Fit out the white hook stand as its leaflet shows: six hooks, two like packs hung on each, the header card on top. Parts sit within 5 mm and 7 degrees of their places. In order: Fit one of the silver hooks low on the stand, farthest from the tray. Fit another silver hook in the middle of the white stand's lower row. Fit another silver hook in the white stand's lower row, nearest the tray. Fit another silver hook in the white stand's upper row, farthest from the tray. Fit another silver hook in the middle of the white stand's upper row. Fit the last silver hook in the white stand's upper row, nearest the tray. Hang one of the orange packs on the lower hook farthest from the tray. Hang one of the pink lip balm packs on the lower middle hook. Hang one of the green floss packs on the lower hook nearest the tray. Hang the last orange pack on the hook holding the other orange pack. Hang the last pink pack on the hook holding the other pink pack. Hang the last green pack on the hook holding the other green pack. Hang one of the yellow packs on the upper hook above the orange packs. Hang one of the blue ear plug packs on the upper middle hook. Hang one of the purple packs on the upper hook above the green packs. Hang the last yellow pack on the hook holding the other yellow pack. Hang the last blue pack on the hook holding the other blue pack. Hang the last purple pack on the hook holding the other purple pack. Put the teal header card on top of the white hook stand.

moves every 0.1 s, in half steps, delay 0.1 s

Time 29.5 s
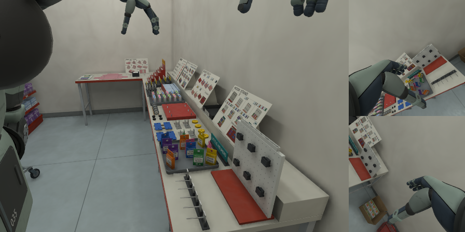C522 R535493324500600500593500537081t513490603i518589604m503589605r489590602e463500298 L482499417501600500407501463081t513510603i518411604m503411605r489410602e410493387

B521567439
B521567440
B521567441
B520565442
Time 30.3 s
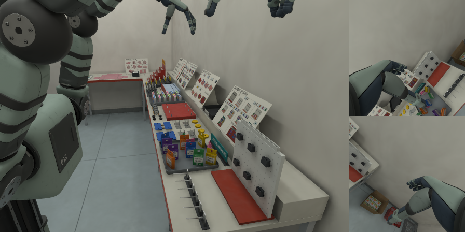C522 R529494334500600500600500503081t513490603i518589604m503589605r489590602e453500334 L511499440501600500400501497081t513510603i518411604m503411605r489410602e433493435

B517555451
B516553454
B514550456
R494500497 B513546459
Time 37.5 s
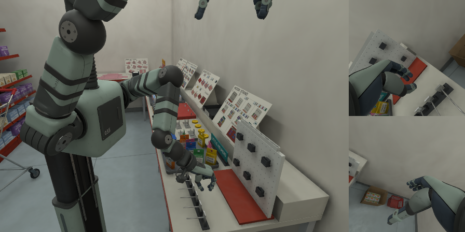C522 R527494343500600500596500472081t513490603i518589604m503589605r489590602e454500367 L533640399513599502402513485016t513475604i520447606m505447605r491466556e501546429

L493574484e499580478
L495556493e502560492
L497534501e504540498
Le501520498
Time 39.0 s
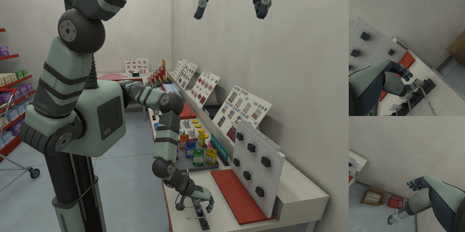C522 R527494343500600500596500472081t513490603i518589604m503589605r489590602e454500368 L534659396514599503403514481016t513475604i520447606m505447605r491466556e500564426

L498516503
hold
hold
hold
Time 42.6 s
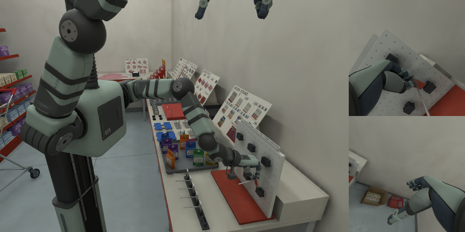C522 R527494344500600500596500472081t513490603i518589604m503589605r489590602e454500368 L584631414542590507411543486000t513468604i520457606m505456605r491464547e511551442

hold
hold
hold
L503504502
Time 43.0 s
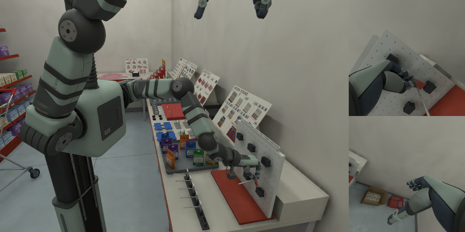C522 R527494344500600500596500472081t513490603i518589604m503589605r489590602e454500368 L584631414542590507411543486000t513468604i520457606m505456605r491464547e511551442

L510510503498498499500
L512512503496498500500t501486495r500499500
L512510503496498500500
hold
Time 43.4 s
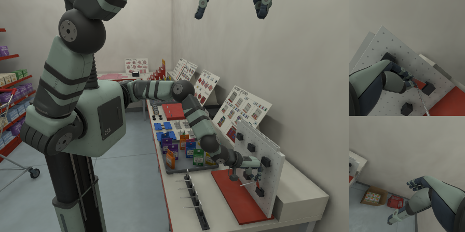C522 R527494344500600500596500472081t513490603i518589604m503589605r489590602e454500368 L587634414542590506411543484000t512468604i520457606m505456605r491464547e511554442

hold
hold
hold
hold
L501502503501500494500
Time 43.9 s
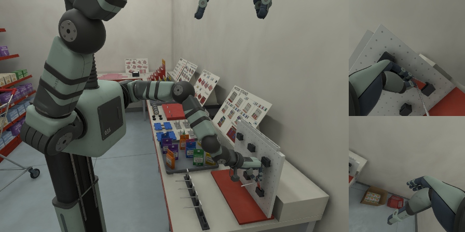C522 R527493344500600500596500472081t513490603i518589604m503589605r489590602e454500368 L587634414542590506411543484000t512468604i519457606m505456605r491464547e511554442

L501504503503500490500
L499504502
L499502502
hold
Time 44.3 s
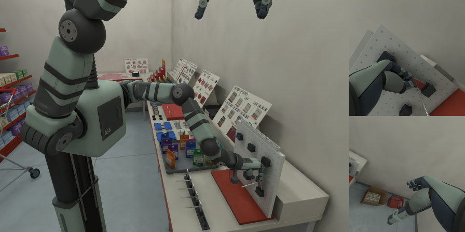C522 R527494344500600500596500472081t513490603i518589604m503589605r489590602e454500368 L588635414546588507413547484000t512468604i519457606m505456605r491464547e511557441

L499502502
L499504502
L499506502
L499504502
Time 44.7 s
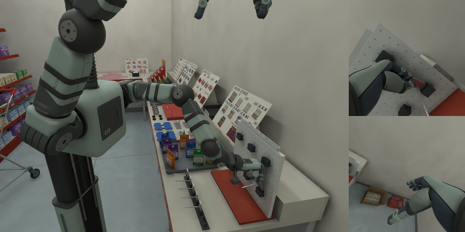C522 R527493344500600500596500472081t513490603i518589604m503589605r489590602e454500368 L588636414546589507413547484000t512468604i519457606m505456605r491464547e511558441

L499506502
L501508503
L501510503
L501510503
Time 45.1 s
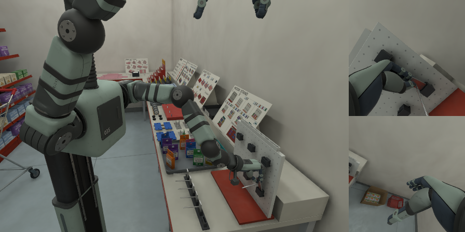C522 R527493344500600500596500472081t513490603i518589604m503589605r489590602e454500367 L588636414547588507413547484000t512468604i519457606m505456605r491464547e511558441

L501510503
hold
hold
L498504503
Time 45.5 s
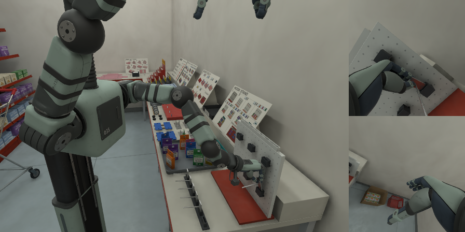C522 R527494344500600500596500472081t513490603i518589604m503589605r489590602e454500367 L588636414547588507413547484000t512468604i519457606m505456605r491464547e511559440

L496498502
L495490501500500500500
L492486502
L492486502
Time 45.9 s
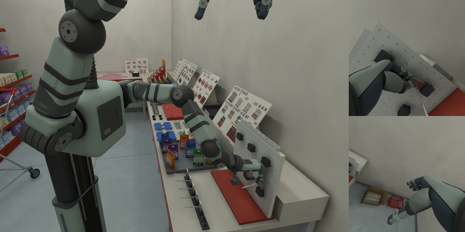C522 R528494343500600500596500472081t513490603i518589604m503589605r489590602e454500367 L588635414546588507413547484000t512468604i519457606m505456605r491464547e511557441

L495492501
hold
hold
hold
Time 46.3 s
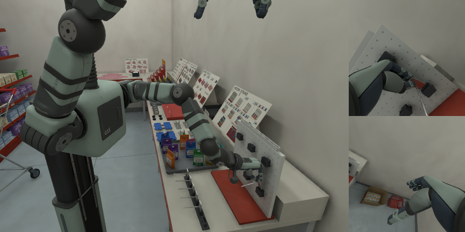C522 R527493344500600500596500472081t513490603i518589604m503589605r489590602e454500368 L587634414546588507413547484000t512468604i519457606m505456605r491464547e511556441

hold
L501500503498498503500
L502502504497496510500
L502504504
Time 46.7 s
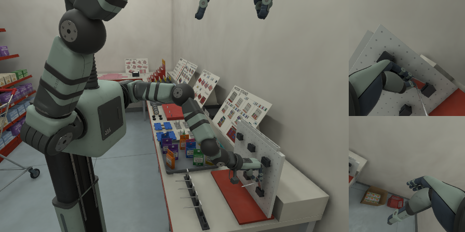C522 R527494344500600500596500472081t513490603i518589604m503589605r489590602e454500368 L588635414544589507412545483000t512468604i519457606m505456605r491464547e511556441

L501506503499498502500
L502506504
L501506503
L501506503
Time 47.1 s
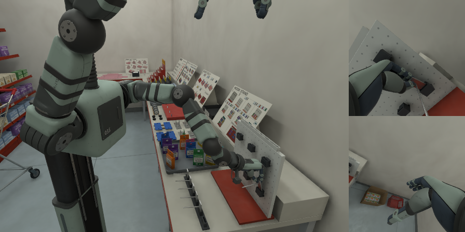C522 R527493344500600500596500472081t513490603i518589604m503589605r489590602e454500368 L588636414543590507412543482000t512468604i519457606m505456605r491464547e511558441

L501510503
L502512504
L502514504
hold
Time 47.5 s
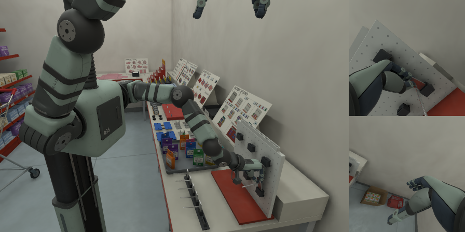C522 R526493344500600500596500472081t513490603i518589604m503589605r489590602e454500367 L589636414543590507412544482000t512468604i519457606m505456605r491464547e511559441

hold
hold
L501508503
L498502503
L495496501
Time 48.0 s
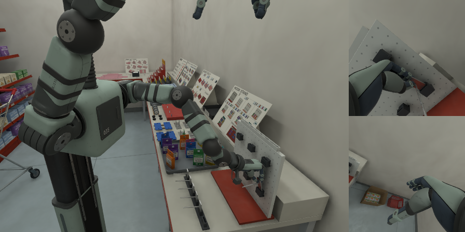C522 R527494343500600500596500472081t513490603i518589604m503589605r489590602e455500367 L589636414543590507412543482000t512468604i519457606m505456605r491464547e511558441

L493490500
hold
hold
hold
